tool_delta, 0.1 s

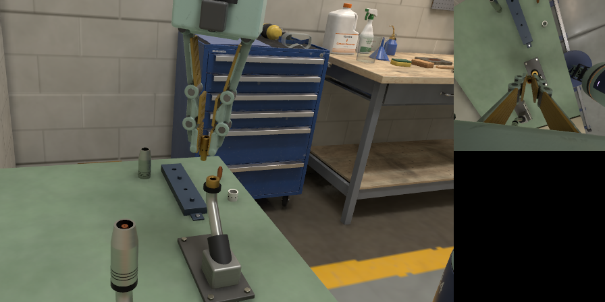R -8 240 609, -2 100 0, 99 2 -16, 15. Camera 461, 4 39 92, 99 -11 0

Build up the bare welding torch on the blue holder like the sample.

R503516503497500489495
